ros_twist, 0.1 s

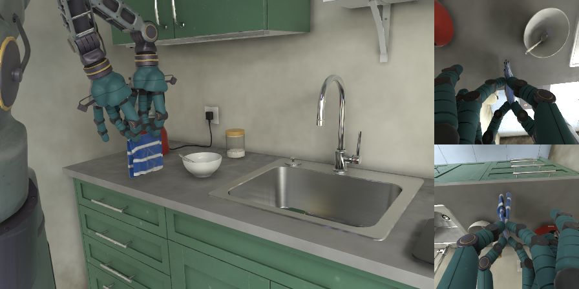R 677 354 1090, 39 -1 -92, 4 100 1, 0, tips 0 -18 233, 37 124 232, 0 9 236, -37 124 232. L 774 352 1090, 1 1 -100, -14 -99 -1, 0, tips 0 15 232, 37 -124 233, 0 -12 235, -37 -125 232. Camera -82 -665 1332, 75 62 -23, 63 -78 -4

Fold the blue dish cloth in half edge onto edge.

right_twist: {linear: {x: 0.000, y: 0.000, z: 0.000}, angular: {x: 0.00, y: 0.00, z: 0.00}}
right_gripper: {position: 0.000}
right_thumb: {thumb_x: 0.000, thumb_y: 0.000, thumb_z: 0.000}
right_index: {index_x: 0.000, index_y: 0.000, index_z: 0.000}
right_middle: {middle_x: 0.000, middle_y: 0.000, middle_z: 0.000}
right_ring: {ring_x: 0.000, ring_y: 0.000, ring_z: 0.000}
left_twist: {linear: {x: 0.000, y: 0.000, z: 0.000}, angular: {x: 0.00, y: 0.00, z: 0.00}}
left_gripper: {position: 0.000}
left_thumb: {thumb_x: 0.000, thumb_y: 0.000, thumb_z: 0.000}
left_index: {index_x: 0.000, index_y: 0.000, index_z: 0.000}
left_middle: {middle_x: 0.000, middle_y: 0.000, middle_z: 0.000}
left_ring: {ring_x: 0.000, ring_y: 0.000, ring_z: 0.000}
